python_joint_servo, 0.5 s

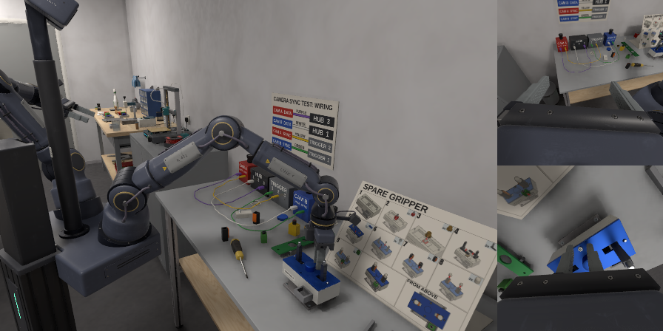R joints 47 43 -27 60 11 64 167, 317 -699 950, -1 1 -100, -82 -57 0, 23. L joints 25 -31 -29 113 38 86 77, 250 340 1284, 69 -58 -43, -66 -75 -5, 110. Torso joints 589. Base. Camera -452 -1004 1497, 77 56 -30, 59 -81 0
right.servo_j([0.819, 0.743, -0.477, 1.042, 0.183, 1.113, 2.913])
right.gripper.move(0.023)
left.servo_j([0.439, -0.544, -0.500, 1.964, 0.657, 1.503, 1.340])
left.gripper.move(0.110)
torso.move(0.589)
base.move(0.000, 0.000, 0.000)

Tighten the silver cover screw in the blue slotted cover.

right.servo_j([0.820, 0.714, -0.459, 1.041, 0.158, 1.124, 2.804])
right.gripper.move(0.015)
